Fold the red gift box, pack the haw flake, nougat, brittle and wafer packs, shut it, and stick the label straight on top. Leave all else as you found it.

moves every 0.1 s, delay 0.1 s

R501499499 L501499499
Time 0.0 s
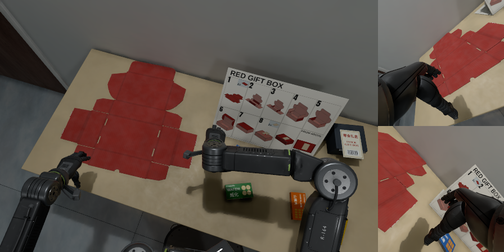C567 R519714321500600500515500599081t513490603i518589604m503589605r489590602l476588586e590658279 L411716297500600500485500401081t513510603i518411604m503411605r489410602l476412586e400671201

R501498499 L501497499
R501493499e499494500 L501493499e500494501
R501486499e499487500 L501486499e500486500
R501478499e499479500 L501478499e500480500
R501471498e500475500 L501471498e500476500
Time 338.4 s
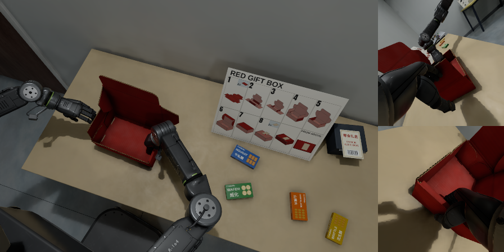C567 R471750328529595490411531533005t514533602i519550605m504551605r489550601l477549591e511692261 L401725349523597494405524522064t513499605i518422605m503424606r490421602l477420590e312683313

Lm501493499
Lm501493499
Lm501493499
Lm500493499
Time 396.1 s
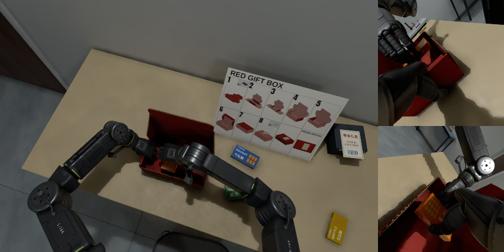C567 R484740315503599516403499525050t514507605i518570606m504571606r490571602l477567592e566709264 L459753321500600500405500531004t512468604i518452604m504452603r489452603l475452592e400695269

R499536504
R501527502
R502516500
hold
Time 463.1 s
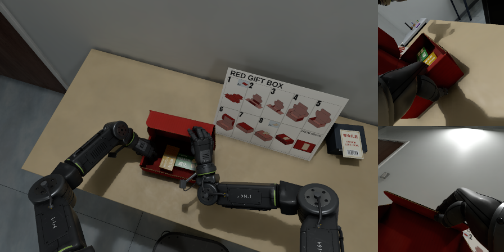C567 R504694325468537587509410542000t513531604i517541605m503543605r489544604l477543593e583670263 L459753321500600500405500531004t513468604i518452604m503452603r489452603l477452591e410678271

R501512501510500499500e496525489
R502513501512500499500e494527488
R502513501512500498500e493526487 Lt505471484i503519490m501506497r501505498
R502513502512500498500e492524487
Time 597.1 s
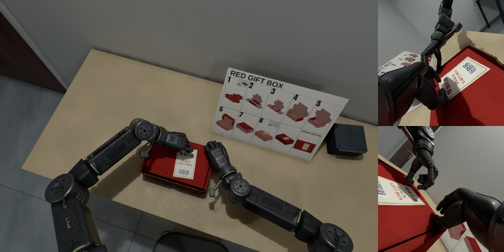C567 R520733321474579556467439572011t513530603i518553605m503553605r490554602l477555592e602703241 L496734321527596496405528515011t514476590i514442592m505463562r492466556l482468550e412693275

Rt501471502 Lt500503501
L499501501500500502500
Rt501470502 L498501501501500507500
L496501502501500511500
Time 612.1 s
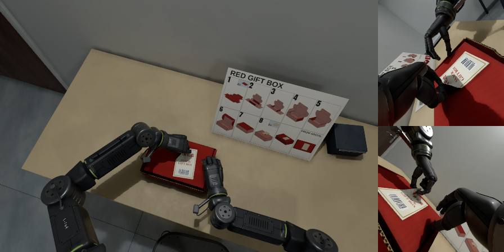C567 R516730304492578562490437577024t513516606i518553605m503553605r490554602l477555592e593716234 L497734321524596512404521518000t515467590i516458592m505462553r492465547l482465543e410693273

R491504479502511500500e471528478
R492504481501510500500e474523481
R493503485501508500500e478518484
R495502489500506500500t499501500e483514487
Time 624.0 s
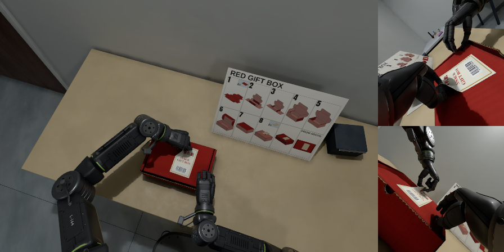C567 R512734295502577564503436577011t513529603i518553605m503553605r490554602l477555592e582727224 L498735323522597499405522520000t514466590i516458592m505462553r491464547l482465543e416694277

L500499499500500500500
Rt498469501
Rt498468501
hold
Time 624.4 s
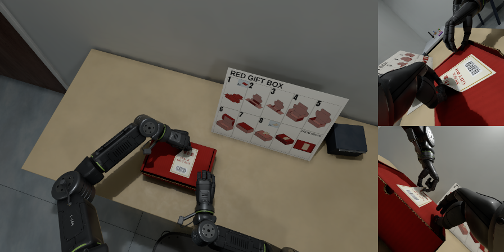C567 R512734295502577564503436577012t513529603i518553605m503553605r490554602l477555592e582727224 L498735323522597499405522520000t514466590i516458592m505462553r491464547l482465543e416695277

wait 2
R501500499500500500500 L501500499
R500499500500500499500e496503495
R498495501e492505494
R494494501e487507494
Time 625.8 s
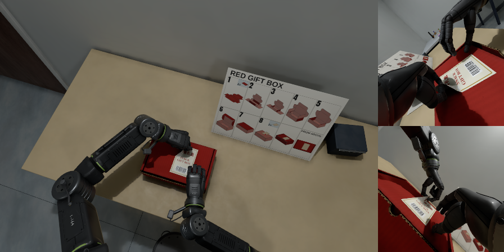C567 R503731300503577564502436577027t509513605i518553605m503553605r490554602l477555592e563733218 L498735323522597499405522520000t514466590i516458592m505462553r491464547l482465543e416695277

R482502510t507505501
R482503510t509508500 L501500499
R485507509t511510500
R489510507t514513499
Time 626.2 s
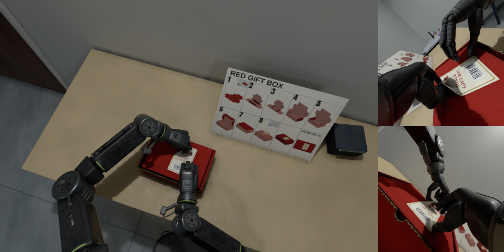C567 R497731303503577563502437577027t505514606i518553605m503553605r490554602l477555592e557733220 L498735324522597499405522520000t511467590i516458592m505462553r491464547l482465543e417694278

R494512505t515514499
R497511504t514513499 Lt508487493
R499510504t513511499
Rt512508499
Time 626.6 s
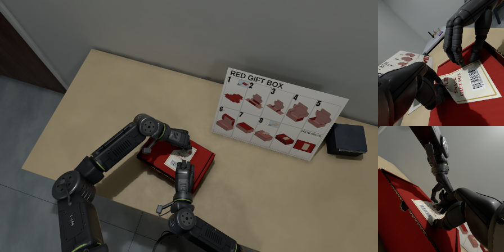C567 R495733304503577563502437577015t510525605i518553605m503553605r490554602l477555592e556733220 L498734324522597499405522520000t509467589i516457593m505462553r491464547l482465543e417694278

R500506505
Rt512506499
Rt510504499 Lt510487495i503512490
hold
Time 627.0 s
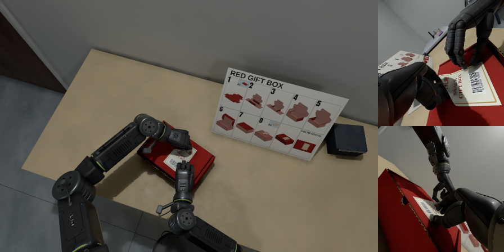C567 R495734304503577563502437577009t517532604i518553605m503553605r490554602l477555592e556733221 L498735324522597499405522520000t510466589i516458592m505462553r491464547l482465543e417694278

R501501500t501496501
R501502498t499494501
R501503498t497492502
R501504499t495490502
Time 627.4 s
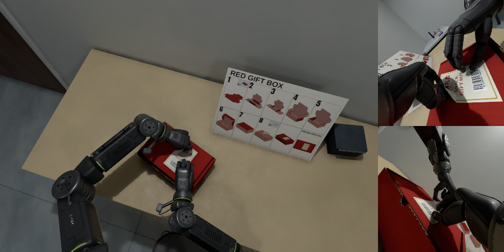C567 R494735305503577564503436577006t521534602i518553605m503553605r490554602l477555592e557733221 L498735324522597499405522520000t511466589i516457592m505462553r491464547l482465543e416694277

Rt494488503
R501504499t492486503
Rt490484504 Lt510489495
R502505499t489482504
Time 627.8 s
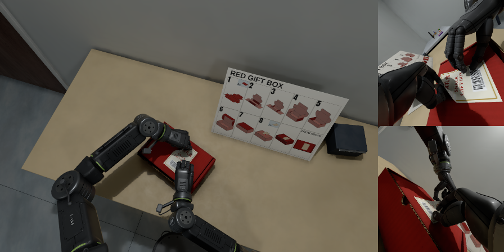C567 R494735305502576564503436576005t519535602i518553605m503553605r490554602l477555592e557733220 L498735324523597499405522520000t511466589i516457592m505462553r491464547l482465543e417694277

Rt488480504
Rt487478504
R503505500t487475504
Rt487474503
Rt487472503
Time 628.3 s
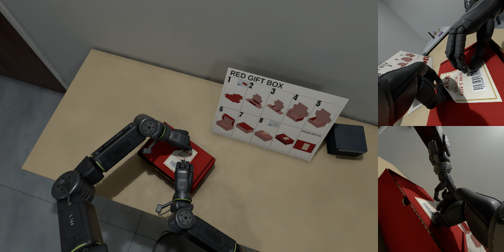C567 R494735305502576565503435576005t515535602i518553605m503553605r490554602l477555592e556733220 L498735324523597499405522520000t511466589i516457592m505462553r491464547l482465543e417694278

Rt486470503
Rt487469503
Rt487467502
Rt487466502
Rt487465502
Rt487464501 L501500499
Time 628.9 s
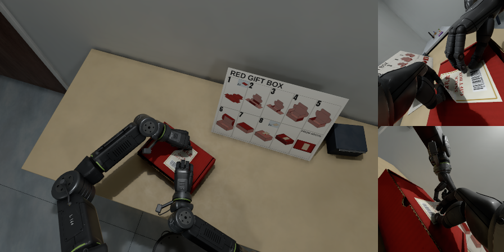C567 R494735305502576565503435576007t514534602i518553605m503553605r490554602l477555592e556733220 L498735324523597499405522520000t511466589i516457592m505462553r491464547l482465543e417694278

Rt487463501
Rt487462501
L501500499
Lt507490495i503511491
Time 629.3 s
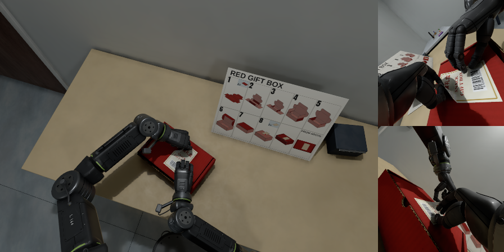C567 R494735305502576565503435576008t513533602i518553605m503553605r490554602l477555592e556733220 L498734324523597499405522520000t511466590i516457592m505462553r491464547l482465543e417694278

Rt488462501 Lt503496499i501505497
R504506499 Lt500501500i500499500
Rt489462500
R504506500 Lt500502500i499498501
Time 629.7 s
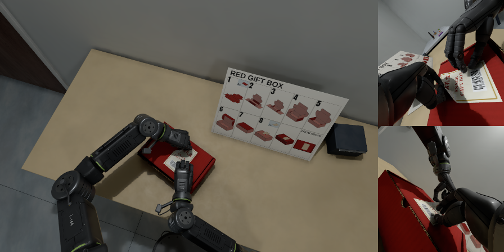C567 R494734305502576565503435576008t513532604i518553605m503553605r490554602l477555592e556733220 L498734324523597499405522520000t511467589i516456593m505462553r491464547l482465543e417694278

R504505500t489463500 Lt501503500i500497500
Rt489465500 Lt501506501i500495500
R503505499t490466500 Lt502513502i499488499m500499503r500501504l500500502
Rt490467500 Lt503514502m500502506r500501503l500502504
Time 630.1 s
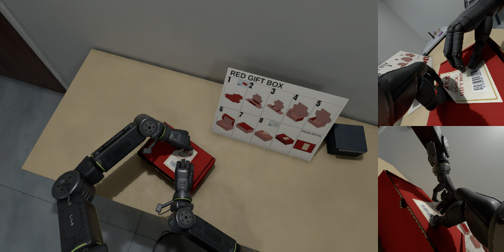C567 R494734305502576565503435576011t513530604i518553605m503553605r490554602l477555592e556733221 L498734324523597499405522520002t511471589i516451593m505462553r491464548l481465543e417694278

Rt490469500 Lt504515503i499493499m500502506r500502506l501503504
R502505499t491470500 Lt505511501m500501506l501501504
Lt505508501r500501504
Lt502499500m500500503r500500503l500500503
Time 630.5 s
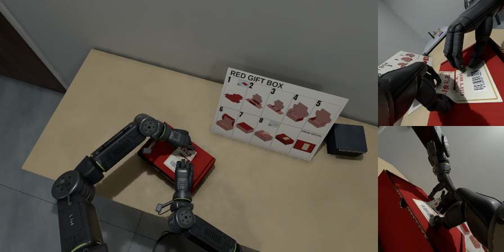C567 R494734305502576565503435576012t512528603i518553605m503553605r490554602l477555592e556733221 L498735324522597499405522520020t515486591i515444592m505464561r491466554l482467548e417694278

Rt493471501 Lt499497500
Lt498494500m500500501
Lt499495500
Rt494471502 Lt500495500
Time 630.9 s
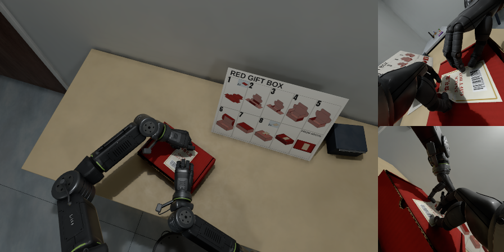C567 R494734305502576565503435576012t511528603i518553605m503553605r490554602l477555592e556733221 L498735324523597499405522520015t514481591i515444592m505464562r491466556l482467550e417694277

Lt500499499i500502499
Rt495471502 Lt500495498i501507497m500500498r500500498l500500498
R503505499 Lt500498500i499500500m500499500r501500500l501500500
Lt500497499i500503499m500500499r500500499l500500499
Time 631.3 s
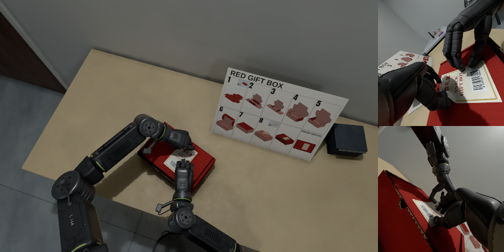C567 R494733305502576565503435576012t512528604i518553605m503553605r490554602l477555592e556733221 L498735324523597499405522520009t514477590i515448590m505463561r491466555l482467549e417694277

Rt495470500 Lt500500501i499496502m500500501r500500501l500500501
R502506499t495470500
Rt495471500 Lt500501501
R502505499 Li500499500
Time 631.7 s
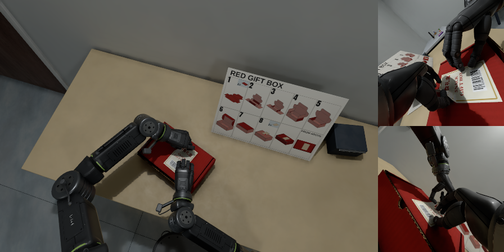C567 R494733305502576565503435576013t512527604i518553605m503553605r490554602l477555592e556733221 L498735324523597499405522520010t514477590i514444592m505464562r491466556l482467550e417694277

Rt496472501
hold
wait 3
R501505498
L500501500500500501500
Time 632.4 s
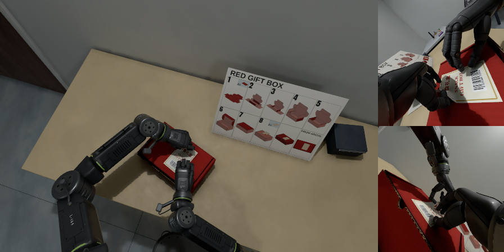C567 R494733305502576565503435576013t513527604i518553605m503553605r490554602l477555592e556733221 L498735324523597499405522520011t514477591i514444591m505464562r491466556l482467550e417694277

L499501500501501503500
L497501501501501505500
Rt496473501 L497499502501501506500
L496499503501501506500
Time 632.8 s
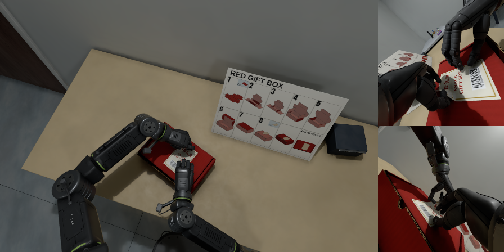C567 R494733305502576565503435576013t513527604i518553605m503553605r490554602l477555592e556733221 L497735324519598499404519521011t514477591i514444591m505464562r491466556l482467550e417694278

L496499503501502506500
L496500503501502507500
L497499503501502507500
L497499503501501507500
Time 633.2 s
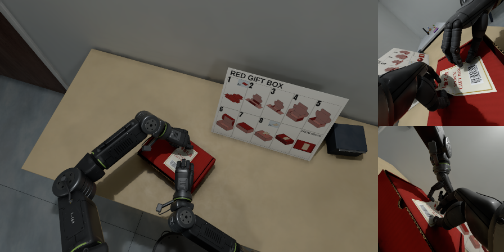C567 R494733305503576565503435576013t513527603i518553605m503553605r490554602l477555592e556733221 L495735326512599500403511523011t514477591i514444591m505464562r491466556l482467550e418692280

Rt497473501 L497500502501502506500
L497500502501502506500
L497501502501502506500
L497501502501502506500e505492506
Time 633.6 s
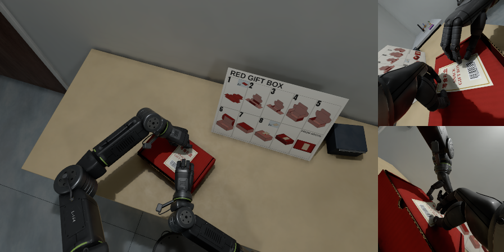C567 R494733305503576565503435576014t513527603i518553605m503553605r490554602l477555592e556733221 L494735327505600501403504525011t514477591i514444592m505464562r491466556l482467550e420690281

L497501502501503506500e505490507
L498501502501503506500e505489508
Rt497474502 L498502501501503506500e505491507
L498501501501502506500e504491506
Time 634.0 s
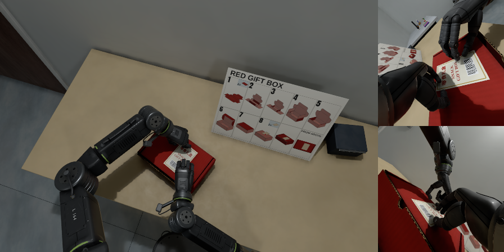C567 R494733305503576565503435576014t513527603i518553605m503553605r490554602l477555592e556733221 L492736328498600502404497528011t514477591i514444591m505464562r491466556l482467550e421687284

L498500501501502505500e504491506
Le503492505
L500500500500501502500
L500500500500501501500
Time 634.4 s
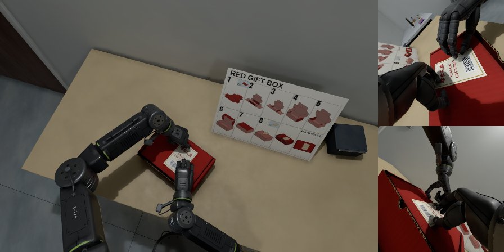C567 R494733305502576565503435576013t513527604i518553605m503553605r490554602l477555592e556733221 L491736328493600503405492530011t514477591i514444592m505464562r491466556l482467550e422684285

Rt498474501
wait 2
L501500499
Rt498474502 L501501499
L501503499
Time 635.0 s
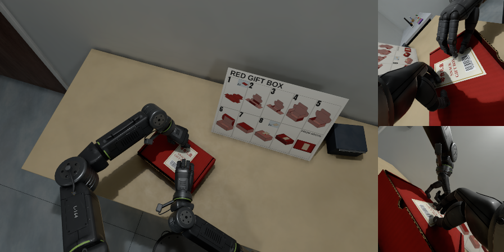C567 R494733305503576565503435576013t513527603i518553605m503553605r490554602l477555592e556733221 L491737328492600503405492531011t514477591i514444591m505464562r491466556l482467550e422684285

L500504499
L500504499
L500504499
hold
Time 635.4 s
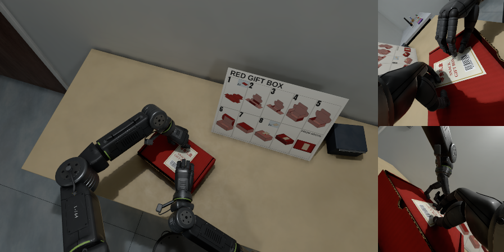C567 R494733305502576565503435576013t513527604i518553605m503553605r490554602l477555592e556733221 L491737328492600503405492531010t514477591i515444591m505464562r491466556l482467550e422685285

hold
Li500500502
hold
hold
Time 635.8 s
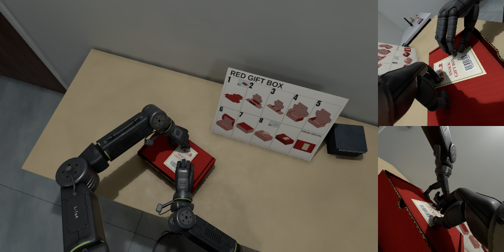C567 R494733305502576565503435576013t513527604i518553605m503553605r490554602l477555592e556733221 L491738328492600503405492531010t514477591i515445591m505464562r491466556l482467550e422685285

hold
Rt497474501 Li499499502
hold
hold
L500504500
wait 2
L500500500500500500500i499498502
L500499500
L500499500500500501500
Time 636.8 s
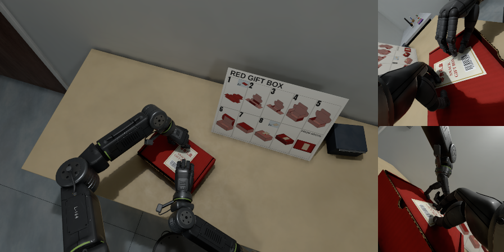C567 R494733305502576565503435576013t513527604i518553605m503553605r490554602l477555592e556733221 L491737328493600502405492531010t514477591i514445592m505464562r491466556l482467550e422685285

Rt498475501 L500497499
L501495499
L501493499
Rt498476501 L501492499i500500499e499493502
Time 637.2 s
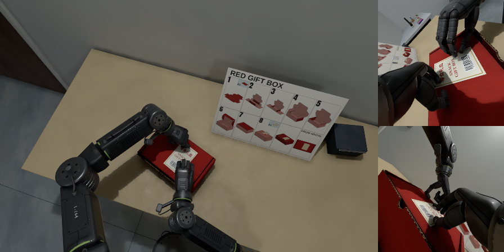C567 R494733305502576564503435576013t513527604i518553605m503553605r490554602l477555592e556733221 L491737328492600502405492531011t514477591i514443593m505464562r491466556l482467550e422684285

L500492499i500501499e498492502
R501504499 L498493500i500501499e497492502
R501504499 L497494500e497493501
R501505499 L497494500
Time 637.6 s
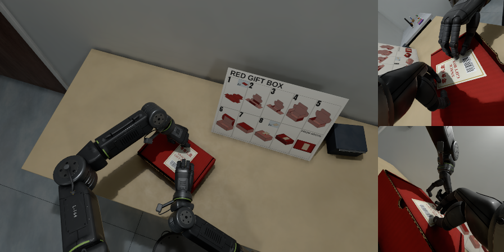C567 R494733305503576564503436576014t513527603i518553605m503553605r490554602l477555592e556733221 L491734328492600502405491531011t514477591i514444592m505464562r491466556l482467550e421682286

L496495500
L495497501
Rt499476502 L494498501
L494499501
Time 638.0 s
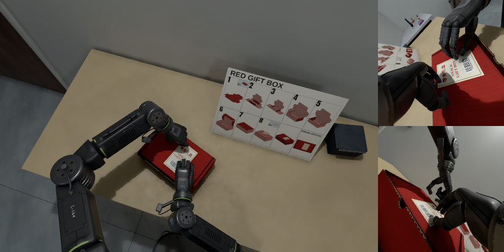C567 R494733305503576565503435576014t513527603i518553605m503553605r490554602l477555592e556733221 L489733329492600502405492531011t514477591i514444592m505464562r491466556l482467550e420681286

L494499501
L494500501
L493500502
L493500502
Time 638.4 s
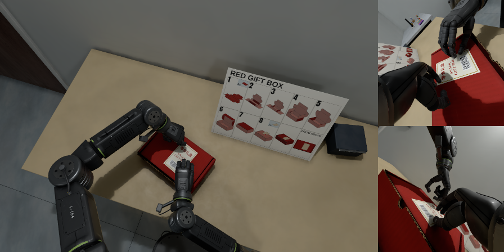C567 R494733305503576564503435576014t513527603i518553605m503553605r490554602l477555592e556733221 L487733329492600502405492531011t514477591i514444592m505464562r491466556l482467550e419681285

Rt499476503 L493499502501500501500
L494499501
L494499501
L494500501500500500500
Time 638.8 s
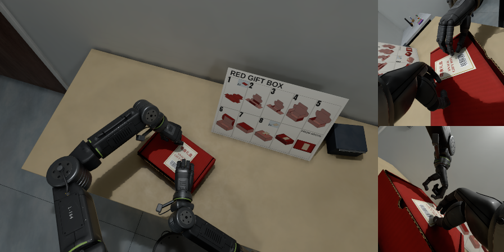C567 R494733305502576565503435576013t513527604i518553605m503553605r490554602l477555592e556733221 L484733330491600503405491531011t514477591i514444592m505464562r491466556l482467550e418680285

R501505500 L493500502
L493500502
Rt499475501 L493500502e497495500
L493500501
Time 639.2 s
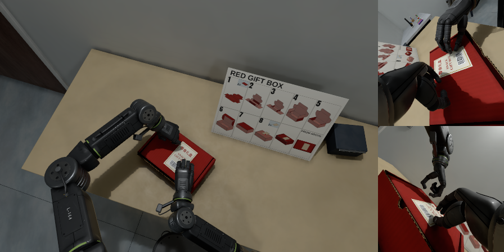C567 R494733305502576564503436576013t513527604i518553605m503553605r490554602l477555592e556733221 L482733331491600503405491531011t514477591i514444592m505464562r491466556l482467550e417680284

L494500501
L494500501
R501504499 L494499501
L493499502e498495500
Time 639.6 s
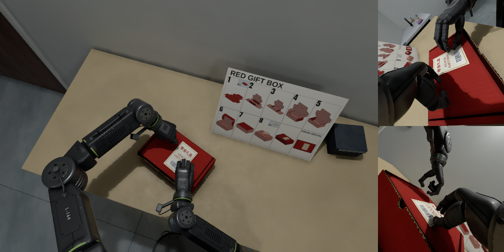C567 R494733305503576564503436576014t513527604i518553605m503553605r490554602l477555592e556733221 L480733331491600503405491531011t514477591i514444592m505464562r491466556l482467550e415679284

R501505499 L493499502e498494500
L494500502e498495500
L494501501
L494502501
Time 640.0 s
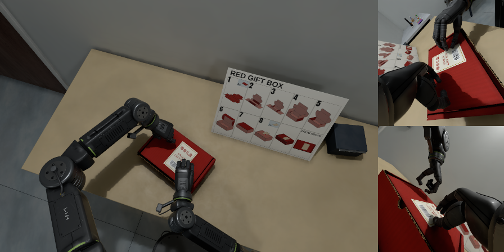C567 R494733305503576564503435576014t513527604i518553605m503553605r490554602l477555592e556733221 L477733332491600503405491531011t514477591i514444592m505464562r491466556l482467550e415677284

L494502501
L495503501
L497504500
Rt499476502 L499506500
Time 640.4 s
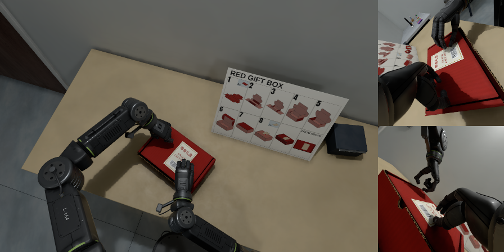C567 R494733305503576564503436576014t513527604i518553605m503553605r490554602l477555592e556733221 L475734333491600503405491531011t514477591i514444592m505464562r491466556l482467550e414678283

L500506499
L500506499
L500504499
hold
